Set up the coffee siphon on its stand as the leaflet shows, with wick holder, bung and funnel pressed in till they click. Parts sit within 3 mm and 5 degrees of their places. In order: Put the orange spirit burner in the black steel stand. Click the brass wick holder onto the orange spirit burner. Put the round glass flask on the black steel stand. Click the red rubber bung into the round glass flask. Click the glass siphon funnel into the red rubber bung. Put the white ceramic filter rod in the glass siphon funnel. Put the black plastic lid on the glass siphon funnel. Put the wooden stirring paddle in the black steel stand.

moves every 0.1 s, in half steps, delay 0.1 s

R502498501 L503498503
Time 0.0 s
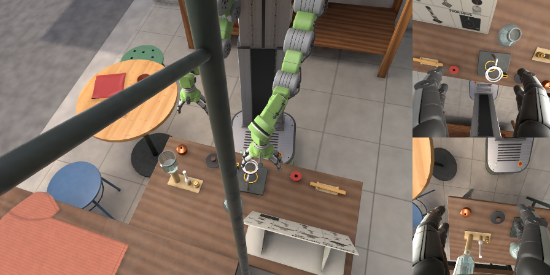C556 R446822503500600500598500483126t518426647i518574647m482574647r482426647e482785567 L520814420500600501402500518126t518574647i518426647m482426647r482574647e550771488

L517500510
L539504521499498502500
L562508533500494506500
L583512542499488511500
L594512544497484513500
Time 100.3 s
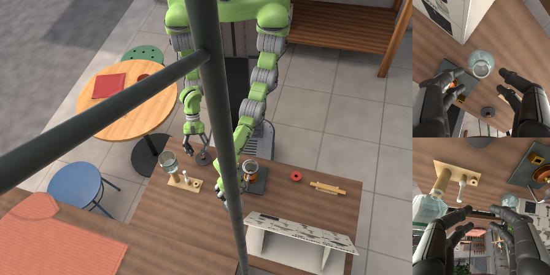C556 R449830448499580440600500499030t519477647i518523647m482522646r482477646e445829545 L486842402500600501406501466062t518539647i518461647m482461647r482539647e514793472

hold
hold
L502498501
L502498501
R502500501
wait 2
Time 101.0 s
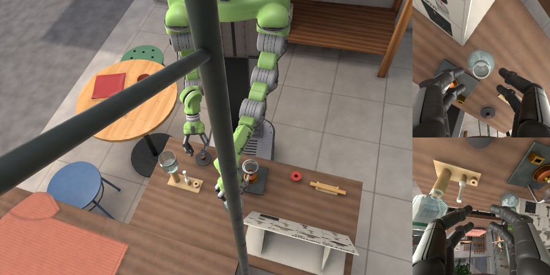C556 R449830448499580440600501499030t519477647i518523647m482522646r482477646e445829545 L486842402500600500406500466062t518539647i518461647m482461647r482539647e514793472

hold
L501520504
L502540506502500501500
L500546506
L499540504
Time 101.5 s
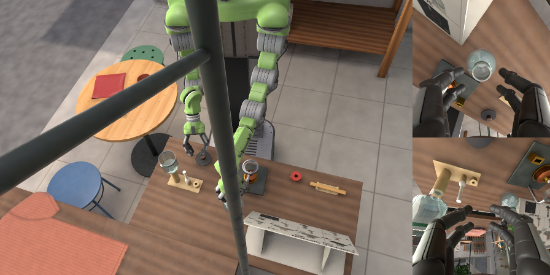C556 R449830448499580440600501499030t519477647i518523647m482522646r482477646e445829545 L486847402500600501406500466062t518539647i518461647m482461647r482539647e515795472

L499536504
L501528504
L501520502
L502516501
L502508501
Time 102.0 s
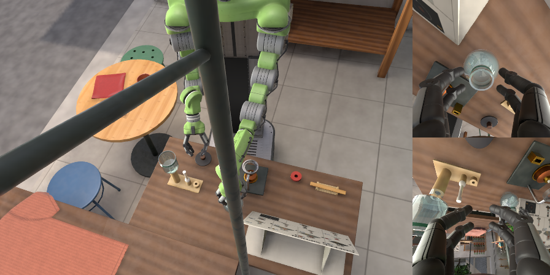C556 R449830448499580440600501499030t519477647i518523647m482522646r482477646e445829545 L486856403500600501406500466062t518539647i518461647m482461647r482539647e515799473

hold
hold
L501498502t500497500i500503500m500503500r500497500
Lt500492500i500508500m500508500r500492500
Lt500488500i500512500m500512500r500488500
Lt500488500i500512500m500512500r500488500
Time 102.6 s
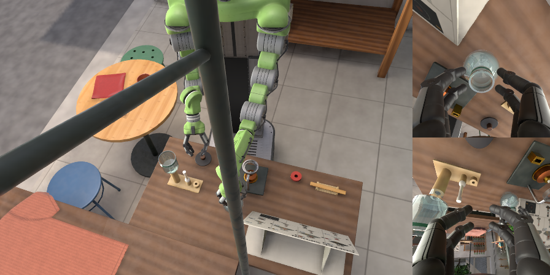C556 R449830448499580440600501499030t519477647i518523647m482522646r482477646e445829545 L486857402499600501406500466052t518534647i518466647m482466647r482534647e515799473

Lt500488500i500512500m500512500r500488500
Lt500498499i500503499m500503499r500497499
Lt500495498i500508497m500508497r500492497
Lt500491497i500513496m500512496r500488496
hold
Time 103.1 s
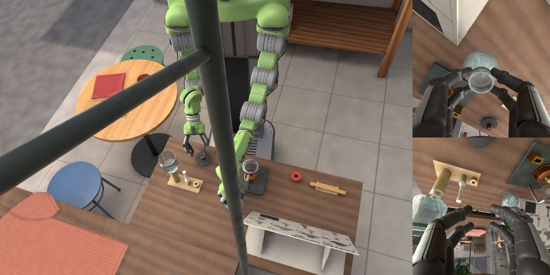C556 R449830448499580440600501499030t519477647i518523647m482522646r482477646e445829545 L486857402499600501406500466030t518523646i518477646m482478645r482523646e515799473

Li500510497
L501494502t500493498i500510497
L501486502
L501476502
L501466502
L501462502
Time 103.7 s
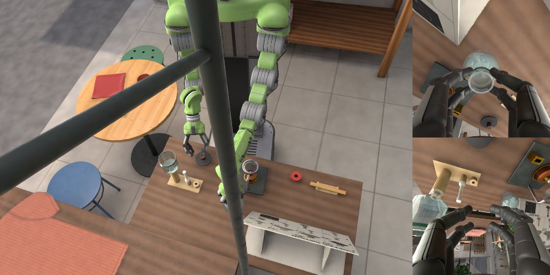C556 R449830448499580440600501499030t519477647i518523647m482522646r482477646e445829545 L486855402499600501406500466028t519522646i518478646m482479645r482521646e515798473

L499474504t500492497i500512496m500511496r500488496
L501488504t500490496i500514495m500513495r500486495
Lt499489496i500516494m500515495r500484495
hold
L501498502
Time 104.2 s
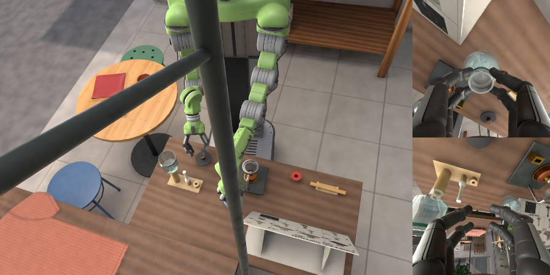C556 R449830448499580440600501499030t519477647i518523647m482522646r482477646e445829545 L486850402499600501406500466027t519521645i518478645m482479645r482521645e515797473

hold
Lm500515495
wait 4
L503498503
hold
hold
hold
L501488502
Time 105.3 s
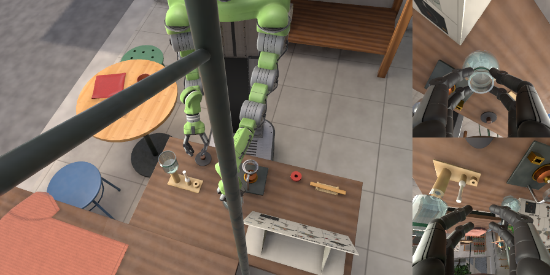C556 R449830448499580440600501499030t519477647i518523647m482522646r482477646e445829545 L486850402499600501406500466027t518521645i518479645m482479645r482521645e515797473

L499478502
L501472504499500502500
L503476505499498504500
L503484503
hold
